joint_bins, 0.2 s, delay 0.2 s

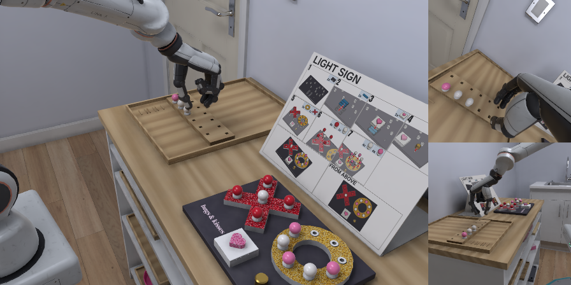R joints -15 7 108 -37 39 32, 648 116 101, -1 -1 -100, 99 -16 0, 31, tips 21 41 176, 34 93 178, 9 92 178, -14 57 94, -30 55 85. Torso joints 386. Base. Camera 51 -742 639, 51 67 -54, 79 -61 0

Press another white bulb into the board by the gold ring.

118 138 121 119 130 143 57 128 128 128 128 128 128 128 128 128 128 128 128 128 128 128 128 128 128 128
